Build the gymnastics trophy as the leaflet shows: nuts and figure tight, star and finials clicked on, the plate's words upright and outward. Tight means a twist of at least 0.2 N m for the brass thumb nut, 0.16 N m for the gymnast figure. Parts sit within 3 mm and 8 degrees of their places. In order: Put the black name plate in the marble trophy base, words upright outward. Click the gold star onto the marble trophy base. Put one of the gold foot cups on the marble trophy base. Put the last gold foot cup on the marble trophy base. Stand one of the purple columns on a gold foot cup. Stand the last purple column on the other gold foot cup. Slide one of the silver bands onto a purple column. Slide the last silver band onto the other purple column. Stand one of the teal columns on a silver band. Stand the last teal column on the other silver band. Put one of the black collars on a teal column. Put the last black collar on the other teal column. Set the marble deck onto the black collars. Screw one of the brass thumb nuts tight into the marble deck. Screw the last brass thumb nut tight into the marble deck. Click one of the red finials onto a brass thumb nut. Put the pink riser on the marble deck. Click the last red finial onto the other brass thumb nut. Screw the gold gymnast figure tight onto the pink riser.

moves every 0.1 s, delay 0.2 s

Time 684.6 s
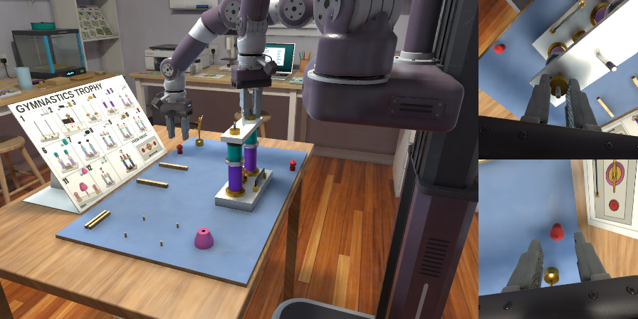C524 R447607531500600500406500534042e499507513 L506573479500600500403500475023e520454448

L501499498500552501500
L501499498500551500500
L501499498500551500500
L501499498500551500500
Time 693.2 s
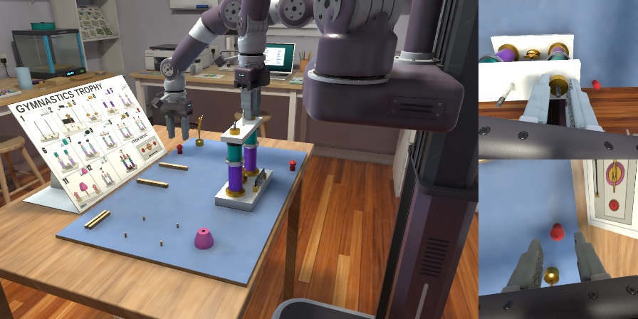C524 R447607531500600500406500534042e499507513 L506572479500600500554500584025e520454448

L500499498500504500500
L500499499500508500500
L500499498500510500500
L500499498500510500500
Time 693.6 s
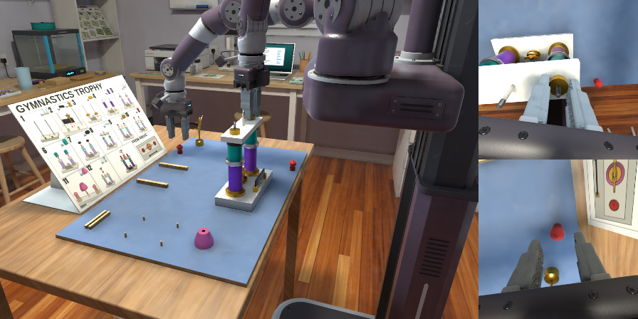C524 R447607531500600500406500534042e499507513 L506572479500600500558500582025e520454448

hold
L501499498500503500500
hold
hold
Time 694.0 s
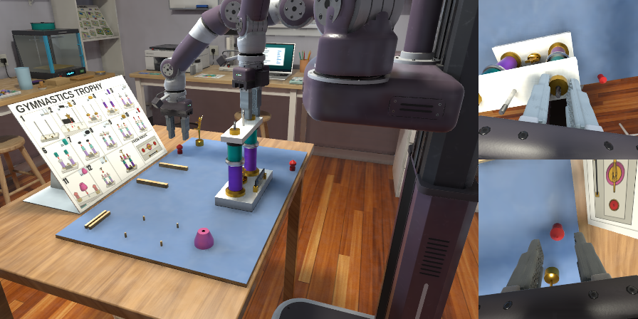C524 R447607531500600500406500534042e499507513 L506572479500600500566500575025e520454448

L500499498500504500500
L500499498500508500500
L501499499500509500500
L501499499500509501500
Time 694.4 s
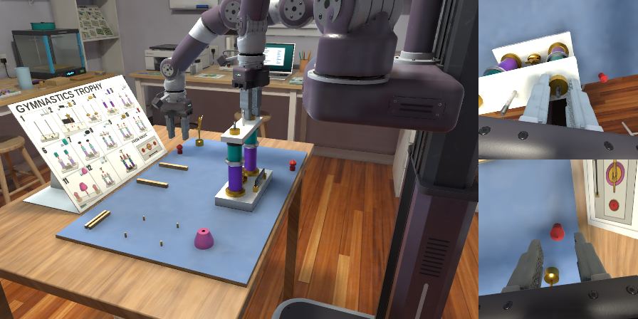C524 R447607531500600500406500534042e499507513 L506572479500600500569500572025e520454448

L500499499500506501500
hold
hold
L501499499500500500514
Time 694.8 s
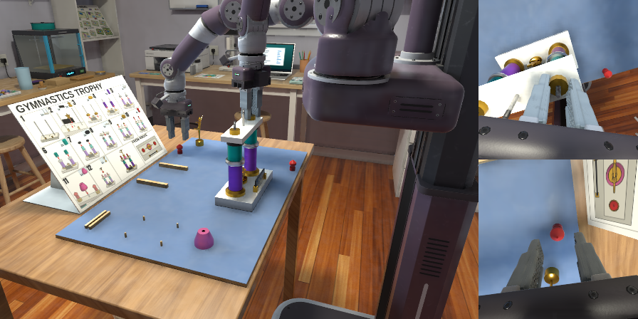C524 R447607531500600500406500534042e499507513 L506572479500600500576500565025e520454448

L501499499500500500510
hold
hold
L500499499500496500500
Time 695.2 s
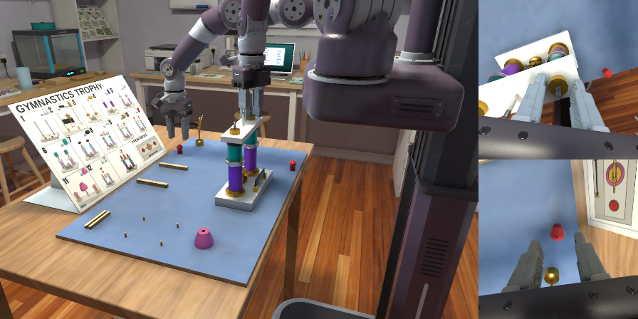C524 R447607531500600500406500534042e499507513 L506572479500600500576500565035e520454448

L500499499500489500500
L501500499500479500500
L501500499501469500500
L501500499501468500500
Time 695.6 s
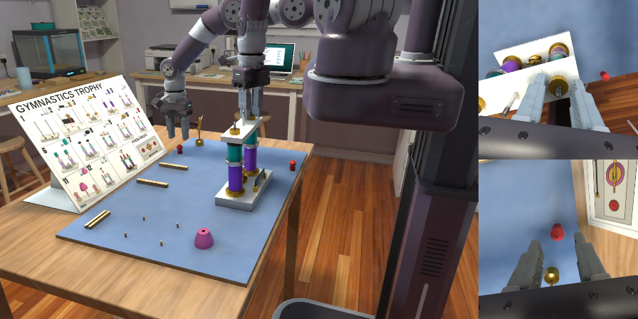C524 R447607531500600500406500534042e499507513 L506572479500600500569500573035e520454448

L501499498500474500500
L501499499500483500500
L501499499
hold
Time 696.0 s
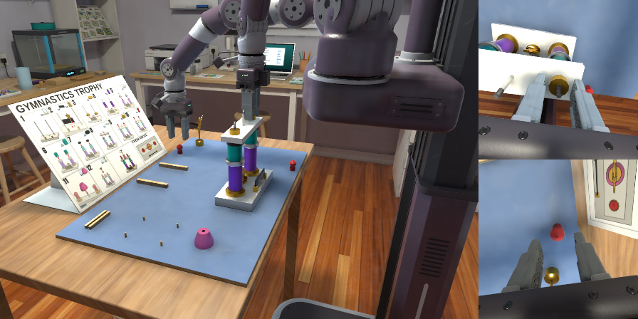C524 R447607531500600500406500534042e499507513 L506572479500600500534500594035e520454448

hold
hold
L501499499500500500465
hold
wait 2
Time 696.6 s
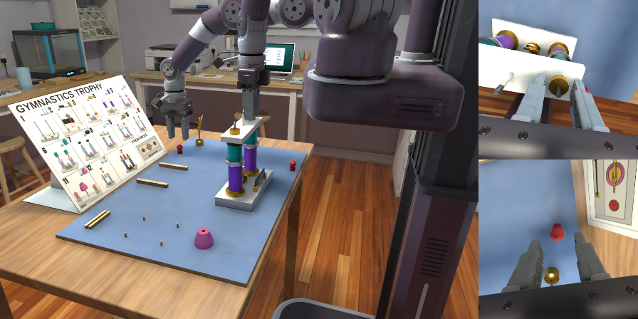C524 R447607531500600500406500534042e499507513 L506572479500600500530500595024e520454448

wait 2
L500499499500503500500
L500499499500506500500
L500499499500507500500
L500499499500507500500
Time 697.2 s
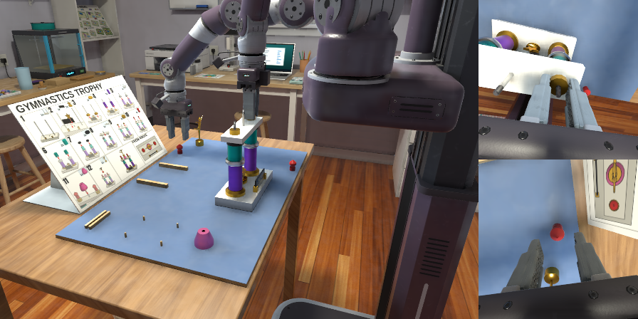C524 R447607531500600500406500534042e499507513 L506572479500600500533500594023e520454448

L500499499500505501500
hold
hold
L501499498500501500515
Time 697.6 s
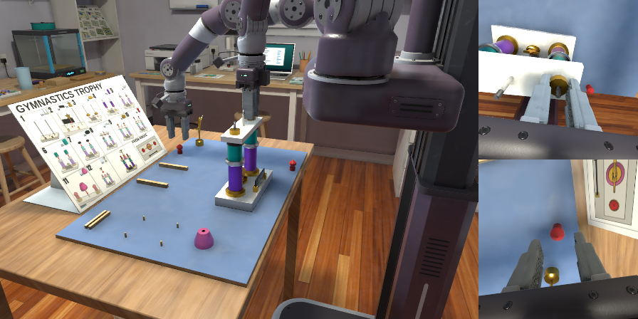C524 R447607531500600500406500534042e499507513 L506572479500600500539500592023e520454448

L501499498500501500513
L501499499500501500500
hold
hold
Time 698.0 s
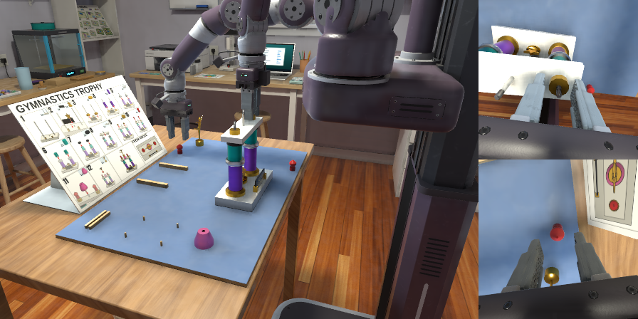C524 R447607531500600500406500534042e499507513 L506572478500600500540500592036e520454448

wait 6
L500498499
L500495499
L501492499
L502489498
L502485499
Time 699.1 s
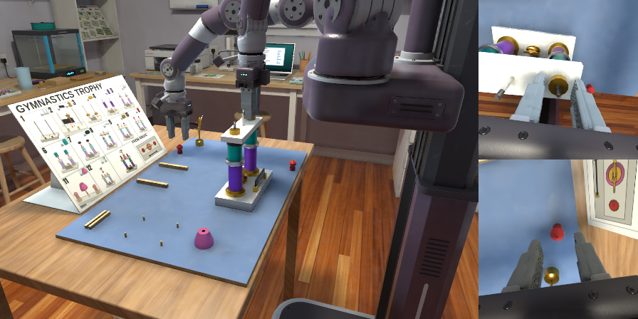C524 R447607531500600500406500534042e499507513 L506572479500600500540500592036e520453448

L501482499
L500481497500499500522
L497483493500497500500
L495485488500494500500
